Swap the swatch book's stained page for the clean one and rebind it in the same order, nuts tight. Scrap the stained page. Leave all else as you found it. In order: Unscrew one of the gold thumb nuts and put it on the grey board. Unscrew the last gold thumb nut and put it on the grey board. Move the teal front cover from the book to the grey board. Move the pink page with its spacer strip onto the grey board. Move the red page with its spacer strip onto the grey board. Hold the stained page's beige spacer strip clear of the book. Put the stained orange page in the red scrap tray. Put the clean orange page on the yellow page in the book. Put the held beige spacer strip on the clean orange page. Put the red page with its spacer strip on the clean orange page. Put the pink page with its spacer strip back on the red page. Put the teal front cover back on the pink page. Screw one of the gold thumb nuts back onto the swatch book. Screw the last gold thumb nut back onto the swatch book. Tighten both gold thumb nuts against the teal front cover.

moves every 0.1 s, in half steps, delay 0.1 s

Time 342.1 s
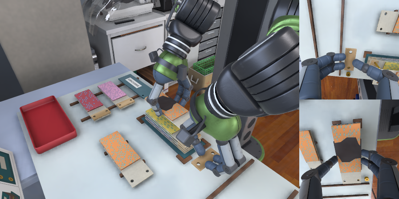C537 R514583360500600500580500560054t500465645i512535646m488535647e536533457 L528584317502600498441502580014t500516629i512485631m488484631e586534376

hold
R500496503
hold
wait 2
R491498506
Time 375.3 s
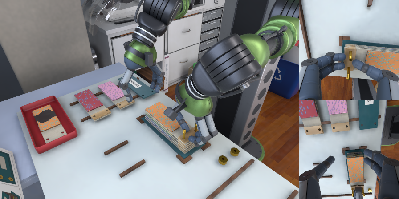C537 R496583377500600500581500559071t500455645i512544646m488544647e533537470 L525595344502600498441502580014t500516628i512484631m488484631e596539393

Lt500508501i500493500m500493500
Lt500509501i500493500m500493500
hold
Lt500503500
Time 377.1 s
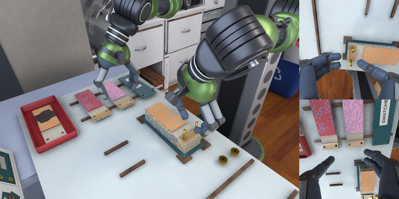C537 R476584383500600500581500559071t500455645i512544646m488544647e529537470 L526583341501600498441502580034t500526629i512475631m488475631e595538391

R430504526 L505498451501502501500
R429502524 L505498451
R429502524 L507498452
R429502524 L505498451500500500500
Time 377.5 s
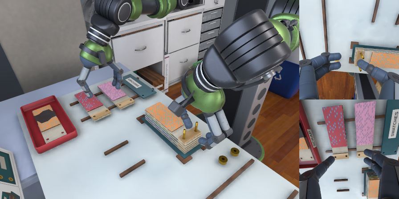C537 R463585387500600500581500559071t500455645i512544646m488544647e526536470 L527583332501600499441501581034t500526629i512475631m488475631e591537386

R433506523 L505498451
R449520519 L506498455501500501500
R467536512 L505498459
R487544507500498500500 L505498465
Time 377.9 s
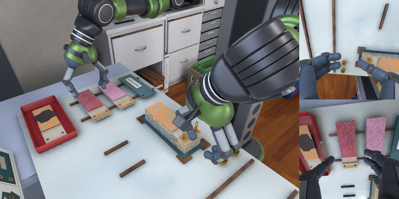C537 R452587390500600500581500559071t500455645i512544646m488544647e521535468 L527583323500600500441500581034t500526629i512475631m488475631e588536380

R494542503 L505498470
R499534501 L505498476500500500500
R501526501 L503498483
R501514501
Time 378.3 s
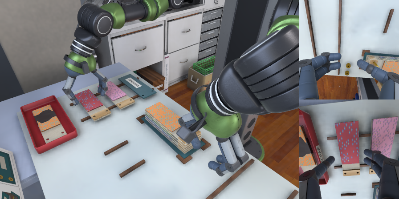C537 R451595390500600500580500559071t500455645i512544646m488544647e520535468 L528583318500600500441500581034t500526629i512475631m488475631e587535376

hold
hold
L501498501
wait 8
R501504501
R501510501
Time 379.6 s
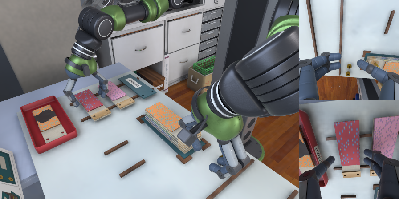C537 R451596390500600500580500559071t500455645i512544646m488544647e520535468 L528583317500600500441500581034t500526629i512475631m488475631e586534375

R501516501
R503518503
R503516503
R501514501
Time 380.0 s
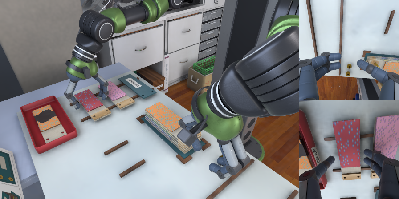C537 R451599390500600500581500559071t500455645i512544646m488544647e520535467 L528583317500600500441500581034t500526629i512475631m488475631e586534375

R501508501
hold
hold
Rt500504500i500496500m500496500
Rt500507500i500494500m500494500
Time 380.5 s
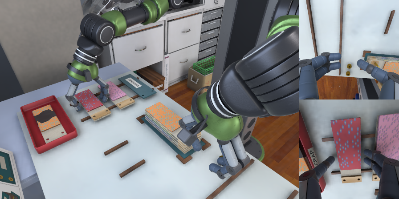C537 R451601390500600500580500559071t500455645i512544646m488544647e520535467 L528583317500600500441500581034t500526629i512475631m488475631e586534375

Rt500504500i500497500m500497500
Rt500503500i500497500m500497500
Rt500505500i500495500m500495500
hold
Rt500504500i500495500m500495500
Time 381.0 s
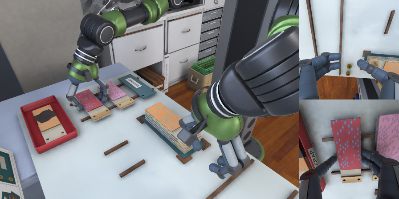C537 R451601390500600500580500559060t500462646i512538646m488538647e520535467 L528583317500600500441500581034t500526629i512475631m488475631e586534375

Ri500499500m500498500
Rt500506499i500496500m500496499
R501500501t500507499m500496499
Rt500508499i500494499m500494499
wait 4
R501494501
R501488501
R501480501
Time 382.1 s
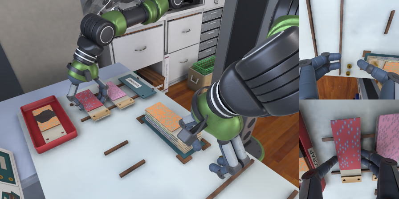C537 R451600390500600500581500559053t500465645i512535646m488535646e520535467 L528583317500600500441500581034t500526629i512475631m488475631e586534375

R501476501
R501474501
R500470500
R501466501
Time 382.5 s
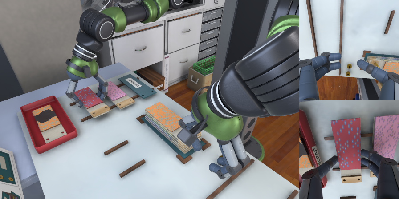C537 R451597390500600500580500559053t500465645i512535646m488535646e521535468 L528583317500600500441500581034t500526629i512475631m488475631e586534375

R500462500
R503460500
R504458499
R510454496
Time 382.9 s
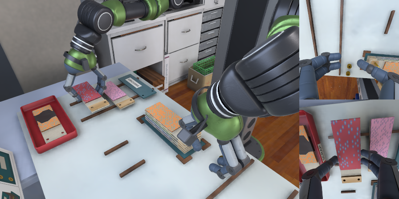C537 R451591390500600500580500559053t500465645i512535646m488535646e521535468 L528583317500600500441500581034t500526629i512475631m488475631e586534375

R517454492
R529458486
R540466481
R548478478
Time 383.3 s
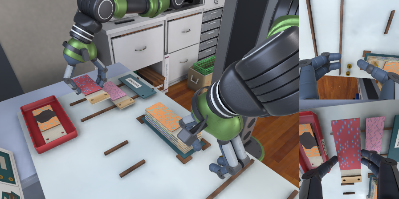C537 R454583388500600500580500559053t500465645i512535646m488535646e521535467 L528583317500600500441500581034t500526629i512475631m488475631e586534375

R553488477
R554494476
R554498476
R554500476
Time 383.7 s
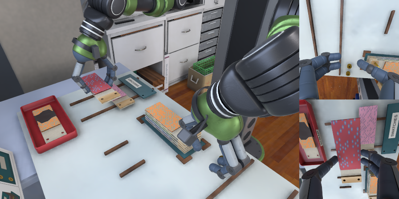C537 R463580384500600500581500559053t500465645i512535646m488535646e524535467 L528583317500600500441500581034t500526629i512475631m488475631e586534375

R553500477
R554498476
R553498474
R553498474
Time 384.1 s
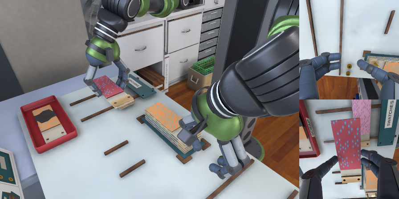C537 R472580380500600500581500559053t500465645i512535646m488535646e526535466 L528583317500600500441500581034t500526629i512475631m488475631e586534375

R553498474
R554498476
R554498476
R554498476
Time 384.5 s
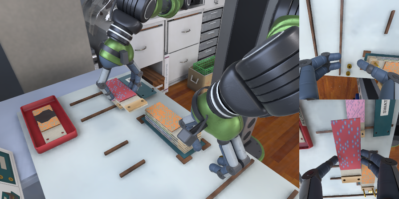C537 R482580375500600500581500559053t500465645i512535646m488535646e528535465 L528583317500600500441500581034t500526629i512475631m488475631e586534375

R554498476
R554500476
R554500476
R551500475
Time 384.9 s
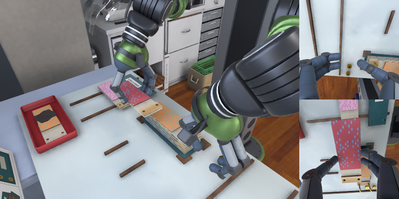C537 R492580370500600500581500559053t500465645i512535646m488535646e530535463 L528583317500600500441500581034t500526629i512475631m488475631e586534375

R551498475
R550498477
R548498478
R544498480
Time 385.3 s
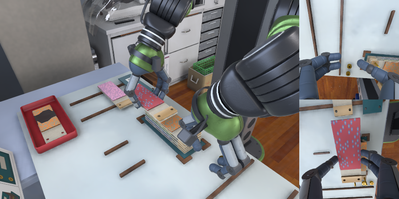C537 R501580365500600500581500559053t500465645i512535646m488535646e532534460 L528583317500600500441500581034t500526629i512475631m488475631e586534375

R540498481500502500500
R539498482
R534498484
R531498486
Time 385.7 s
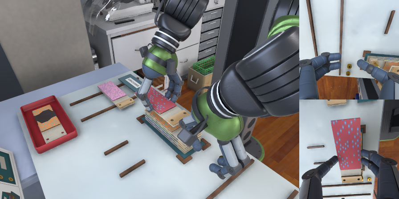C537 R508580361500600500581500559053t500465645i512535646m488535646e534533457 L528583317500600500441500581034t500526629i512475631m488475631e586534375

R528498489
R524500491
R520504492
R513508496
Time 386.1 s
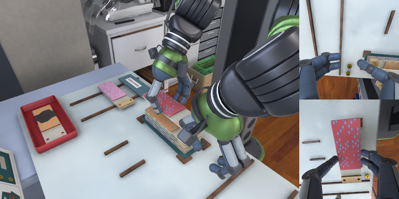C537 R514580359500600500581500559053t500465645i512535646m488535646e535533455 L528583317500600500441500581034t500526629i512475631m488475631e586534375

R507510499
R503508503
hold
hold
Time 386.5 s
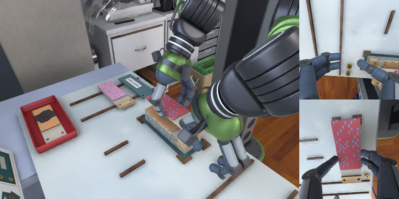C537 R515582358500600500581500559053t500465645i512535646m488535646e536532454 L528583317500600500441500581034t500526629i512475631m488475631e586534375

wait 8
R500498503
R499498504
R499500504
R500502503
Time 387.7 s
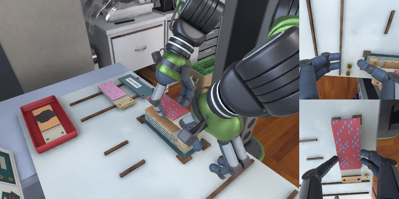C537 R515582358500600500581500559053t500465645i512535646m488535646e536532455 L528583317500600500441500581034t500526629i512475631m488475631e586534375

R500506503
R501506501
R500508503
R500508503
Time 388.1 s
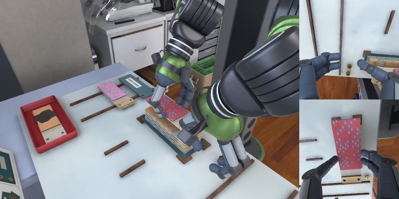C537 R515584358500600500581500559053t500465645i512535646m488535646e536532455 L528583317500600500441500581034t500526629i512475631m488475631e586534375

R501508504
R501508504
R501508501
R501506501
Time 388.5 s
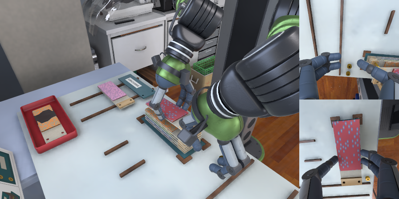C537 R515585358500600500581500559053t500465645i512535646m488535646e536533455 L528583317500600500441500581034t500526629i512475631m488475631e586534375

hold
R500500503
hold
hold
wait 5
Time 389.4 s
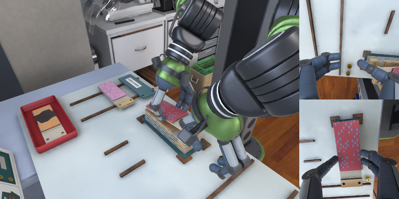C537 R515586358500600500581500559053t500465645i512535646m488535646e536533455 L528583317500600500441500581034t500526629i512475631m488475631e586534375

hold
R501496501503500503500
R501492501506500506500
R503490500510500507500
R503488500510500507500
R503488500510500507500
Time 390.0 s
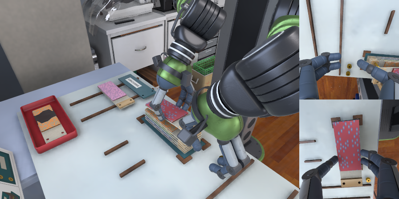C537 R515585358497600503581500559053t500465645i512535646m488535646e536532453 L528583317500600500441500581034t500526629i512475631m488475631e586534375

R501488501511500509500
R503490503511500509500
R503490503510500507500
R501490501507500504500
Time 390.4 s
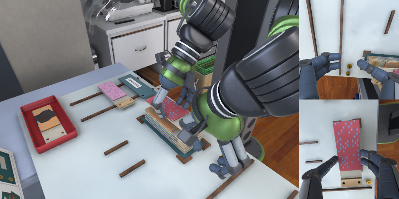C537 R515584358492599510581500559053t500465645i512535646m488535646e537530450 L528583317500600500441500581034t500526629i512475631m488475631e586534375

R501494501506500503500
R500496503
hold
hold
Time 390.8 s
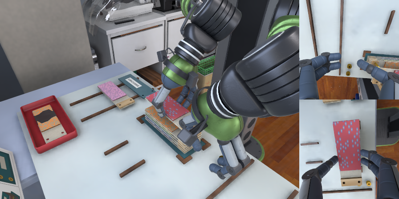C537 R516583358490599513581500559053t500465645i512535646m488535646e537529448 L528583317500600500441500581034t500526629i512475631m488475631e586534375

hold
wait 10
R500498503
R499500504
R499502504
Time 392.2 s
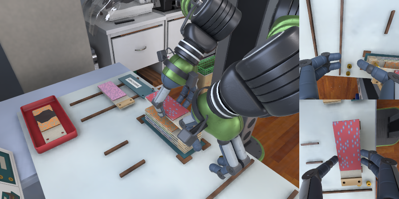C537 R515583358490599513581500559053t500465645i512535646m488535646e537529448 L528583317500600500441500581034t500526629i512475631m488475631e586534375

R500504503
R500504503
hold
hold
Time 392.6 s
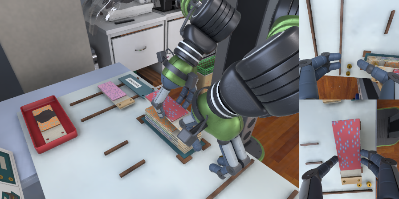C537 R515583358490599513581500559053t500465645i512535646m488535646e537529448 L528583317500600500441500581034t500526629i512475631m488475631e586534375

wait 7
R500502503499500499500
R500504503497500497500
R500508503494500497500
R500510503493500496500
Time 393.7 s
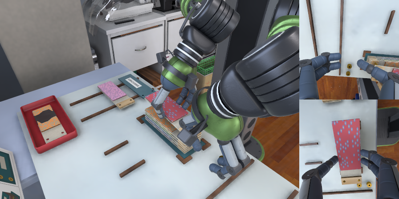C537 R515584358491599513581500559053t500465645i512535646m488535646e537530448 L528583317500600500441500581034t500526629i512475631m488475631e586534375

R500512503492500494500
R500512503492500494500
R500510503493500496500
R500510503494500497500
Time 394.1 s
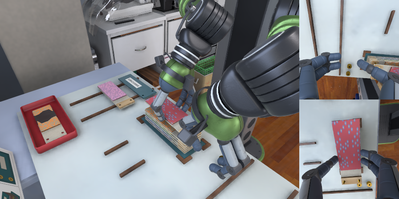C537 R515586358494599509581500559053t500466645i512535646m488535646e537531451 L528583317500600500441500581034t500526629i512475631m488475631e586534375

R500512503496500499500
R500514503
R500512503
R500510503
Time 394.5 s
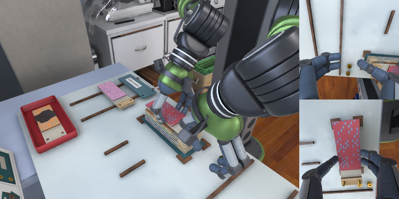C537 R515589358495600506581500559053t500465645i512535646m488535646e536531452 L528583317500600500441500581034t500526629i512475631m488475631e586534375

R500508503
R500506503
hold
hold
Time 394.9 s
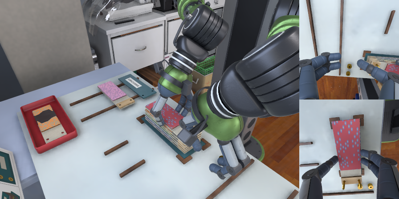C537 R515590358495600506581500559052t500466645i512535646m488535646e536531452 L528583317500600500441500581034t500526629i512475631m488475631e586534375

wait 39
R500500503
hold
hold
hold
hold
Rt500504499i500497500m500497500
Rt500501500i500499500m500499500
Rt500499500i500501500m500501500
Rt500497500i500503500m500503500
Rt500496500i500504500m500504500
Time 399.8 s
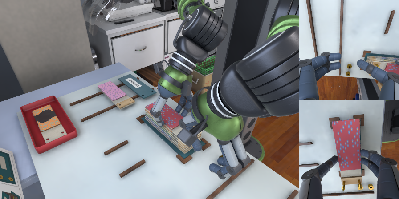C537 R515591358495600506581500559054t500464645i512535646m488536647e536531452 L528583317500600500441500581034t500526629i512475631m488475631e586534375

Rt500493500i500506500m500506500
Rt500492500i500506500m500506500
Ri500505500
Rt500497500
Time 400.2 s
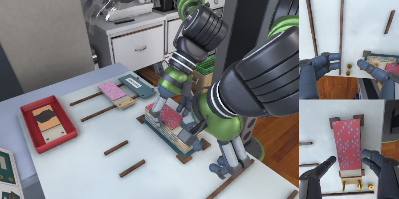C537 R515591358495600506581500559066t500458645i512541646m488541647e536531452 L528583317500600500441500581034t500526629i512475631m488475631e586534375

hold
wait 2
R501488501
R501476501499500499500
R497464506
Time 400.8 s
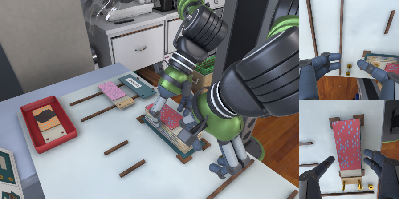C537 R515590358495600506581500559071t500455645i512544646m488543647e536531452 L528583317500600500441500581034t500526629i512475631m488475631e586534375

R491460514
R477466528499500499500
R461478543
R447492557499500499500
